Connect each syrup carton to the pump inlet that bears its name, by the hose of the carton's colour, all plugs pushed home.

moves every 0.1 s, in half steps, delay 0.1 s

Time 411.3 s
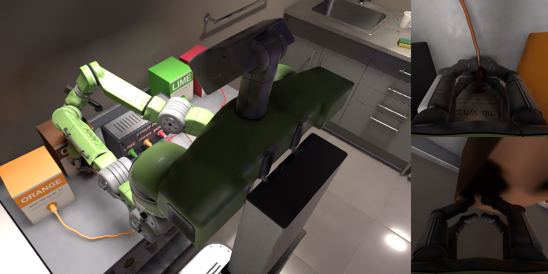C546 R373703465441580510485501401009t517486644i518510643m482511644r482489643e480672436 L392741431505600497430501429002t519508648i518490647m482486646r482513646e443685380

Rt501496502i500508503m500506502r500494502
Rt501495502m500505501
Ri500509503r500497501 L494496508
R503522500t501494502r500497500 L496496507
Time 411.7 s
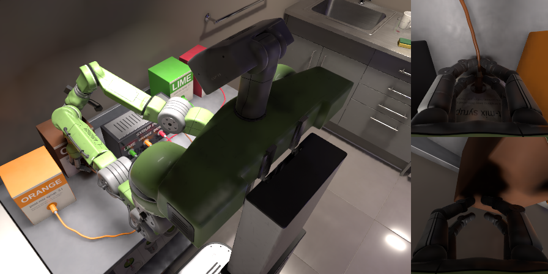C546 R373703465441580510485501401009t517485644i518510643m482518646r482483646e480672436 L392741432505600497430501428002t519508648i518490647m482486646r482513646e443685380

R503516500499500499500i500509503m500502500 L496498504t500473483i500537476m500533481r500467480
R503510497i500509503r500498500 L499498501500500500500t500489492i500519489m500518491r500482491
R504498499500500500500m500502501 L501498499t500507498i500497498m500500499r500501499
R508482503 L501500499t500514499i500488500m500493501r500509501
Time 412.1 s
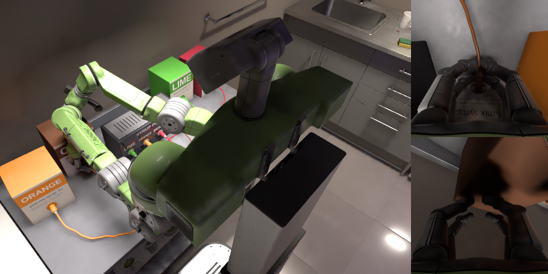C546 R373702464441580510485501401015t518483645i518514644m482520646r482480646e480673435 L392741432505600497430501428003t519509647i518490647m482485646r482513646e443686380

R521468508t501496502i500507503m500502501r500498501 L503498497t500515500i500486500m500492501r500509501
R539462515500500500500t500490502i500512502m500509501r500490502 Lt500509501i500489501m500492501r500508501
R562470516500500497500t500483501i500518501m500517500r500482501 Lt500502500i500496500m500497500r500503500
R582486514499502493500t500483500i500518500m500518500r500482500
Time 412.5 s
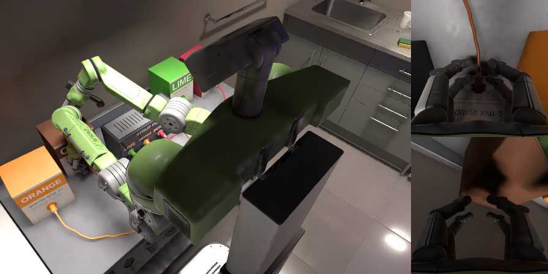C546 R378697467441580510485501401036t518474647i518525647m482525647r482475647e484675436 L391741431504600497430501428030t519523646i518477646m482477646r482522647e444686379

R593500509497504491500t500489499 Li500501500m500501500r500499500
R600508508497504491500
R603512505497506491500
R602514501497508491500 L503496497
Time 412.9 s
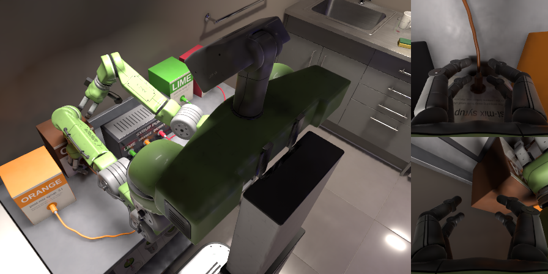C546 R395696468445583510483501401064t518460647i518540647m482540647r482460647e493681436 L392741431505600497430501428029t519523646i518478646m482477646r482522646e444686379

R601518496497510491500 L504488496
R601524491495512491500 L506480495
R599526489495514491500 L510472490t500506500i500493500m500494500r500507500
R598528488496514490500 L519468485t500512500i500488500m500488500r500513500
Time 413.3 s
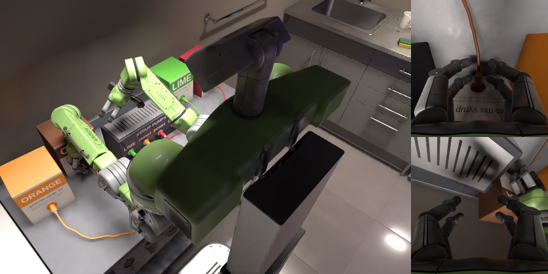C546 R417700468449585512476499403065t518459646i518540647m482540647r482459647e507691433 L392739431505600497430501428028t519523646i518478646m482478646r482522646e444685379

R598528488496516490500 L532470476501500501500t500516500i500483500m500483500r500517500
R598528488495516491500 L545476466504500504500t500513500i500487500m500486500r500513500
R597530486493516490500 L557486458507500507500m500492500r500508500
R595536485493518487500 L564492454508500509500i500496500
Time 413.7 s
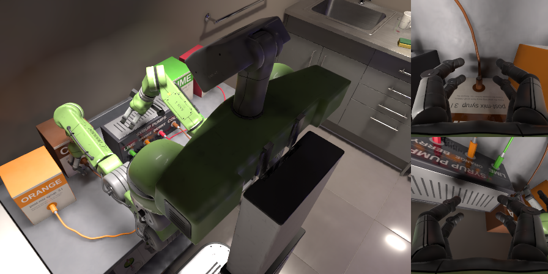C546 R440707465455588515464498407065t518459646i518540647m482540647r482459647e525699426 L399733425502600499430501428062t519540646i518461646m482461647r482539647e454687370

R593542485493520484500 L567494451508498509500
R588548486493522484500 L567496451508498509500
R585552486492524483500 L568498453508500509500
R585554486491526481500 L568496453507500510500
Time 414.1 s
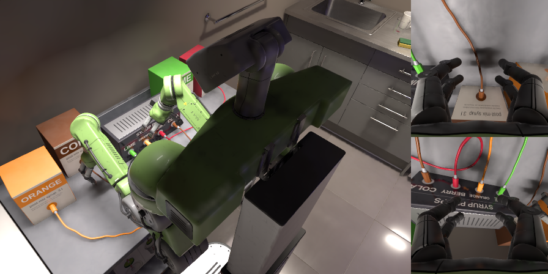C546 R460716461466593517450497413065t518459646i518540647m482541647r482459647e538702419 L413731415494600507431501428066t519541646i518459646m482460647r482541647e469693355

R583554486491524481500 L567496454507498510500
R580550486492522483500 L564496454507500507500
R568542488493520484500 L554498461505500506500
R548532490495516488500 L538498473504500504500
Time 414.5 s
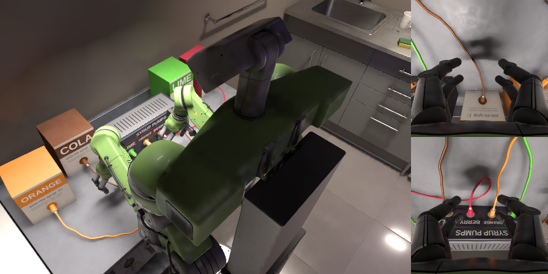C546 R477727458480597515436499423065t518459646i518540647m482541647r482459647e548704414 L427730405487598513431500428066t519541646i518459646m482460647r482541647e482697341

R528520495496508493500 L522500485
Le497536503
R503502500
Le491536511
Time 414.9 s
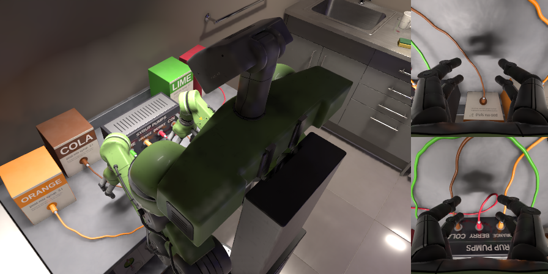C546 R483730457484598514432500427065t518459646i518540647m482541647r482459647e550704412 L431730403485598514431500428066t519541646i518459646m482460647r482541647e485698338

hold
Le491536508
Le491536508
Le493536510
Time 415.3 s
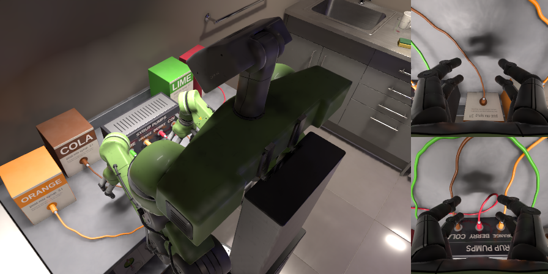C546 R482730457485598514432500427065t518459646i518540647m482541647r482459647e550704413 L431730403486598514431500428066t519541646i518459646m482460647r482541647e485698338

R503500500 L503500500
Le491538508
Le491538508
L501498499
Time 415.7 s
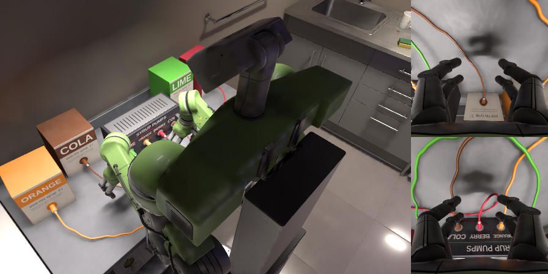C546 R483730458485598514432500427065t518459646i518540647m482541647r482459647e550704412 L431730403486598514431500428066t519541646i518459646m482460647r482541647e485698338

hold
hold
hold
hold
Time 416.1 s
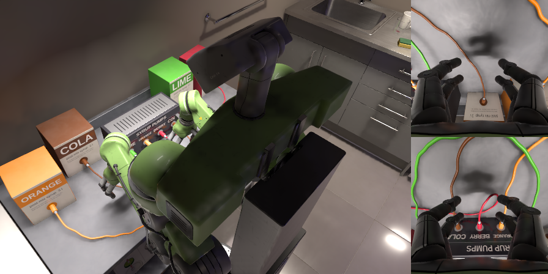C546 R483730458485598514432500427065t518459646i518540647m482541647r482459647e550704412 L431730403486598514431500428066t519541646i518459646m482460647r482541647e485698338

hold
hold
